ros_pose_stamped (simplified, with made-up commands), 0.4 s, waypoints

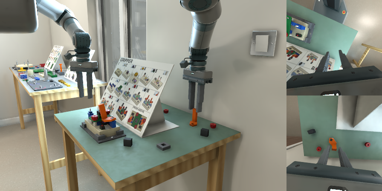R 702 -170 70, 0 0 -100, 9 100 0, 36. L 360 221 93, 0 0 -100, -51 86 0, 40. Base. Camera -1 -801 367, 55 80 -25, 83 -56 0
right_pose: {position: {x: 0.7016, y: -0.1703, z: 0.0696}, orientation: {x: -0.044, y: -0.999, z: 0.001, w: 0.002}}
right_gripper: {position: 0.0358}
left_pose: {position: {x: 0.3604, y: 0.2212, z: 0.0929}, orientation: {x: -0.263, y: 0.965, z: -0.001, w: 0.000}}
left_gripper: {position: 0.0400}
base: {forward: 0.0000, left: 0.0000, turn_left: 0.000}

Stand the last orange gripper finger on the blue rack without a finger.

right_pose: {position: {x: 0.7016, y: -0.1710, z: 0.0574}, orientation: {x: -0.041, y: -0.999, z: 0.001, w: 0.000}}
right_gripper: {position: 0.0128}
left_pose: {position: {x: 0.3604, y: 0.2211, z: 0.0929}, orientation: {x: -0.261, y: 0.965, z: -0.003, w: -0.001}}
base: {forward: -0.0001, left: 0.0000, turn_left: 0.000}
